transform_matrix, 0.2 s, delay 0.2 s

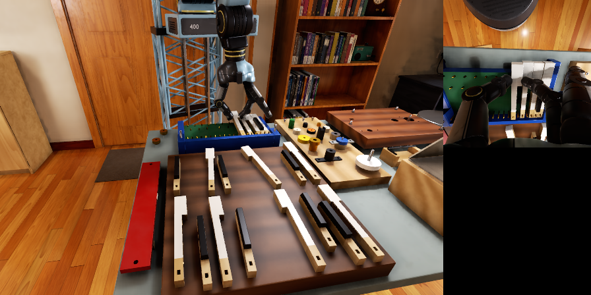R 485 -28 35, -1 7 -100, 27 96 7, 17, tips 0 -22 176, 30 106 172, 0 18 177, -30 104 173. Camera 1136 -387 337, -78 37 -51, 42 91 1
matrix: -0.963 0.270 -0.011 0.485 0.269 0.960 0.073 -0.028 0.031 0.068 -0.997 0.035; gripper: 0.017; thumb: 0.000 -0.022 0.176; index: 0.030 0.106 0.172; middle: 0.000 0.018 0.177; ring: -0.030 0.104 0.173

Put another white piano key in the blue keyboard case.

matrix: -0.963 0.270 -0.012 0.485 0.269 0.960 0.073 -0.028 0.031 0.067 -0.997 0.035; gripper: 0.019; thumb: 0.000 -0.023 0.176; middle: 0.000 0.019 0.177; ring: -0.030 0.105 0.172
